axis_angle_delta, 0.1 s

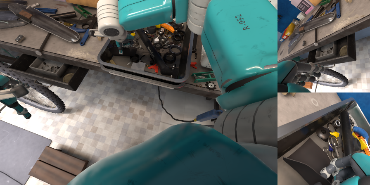R 425 -146 74, -8 8 -99, 70 -70 -11, 0, tips 12 24 72, 13 33 72, 4 30 42, -7 28 37, -14 28 34. L 314 129 152, 0 0 -100, -100 0 0, 63, tips 10 8 81, 14 -69 82, 3 -70 83, -8 -70 80, -19 -69 68. Camera 105 -31 379, 41 -23 -88, -49 -87 0

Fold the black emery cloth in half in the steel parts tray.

right position: 0.8 -0.9 0.1; rotation: 0.75 0.66 0.00 7.5; thumb: 0.1 0.6 -0.3; index: 0.0 -0.6 -0.3; middle: 0.0 0.0 0.0; ring: 0.0 0.0 0.0; little: 0.0 0.0 0.0
left position: 0.0 0.0 0.0; rotation: 0.10 0.99 -0.13 0.1
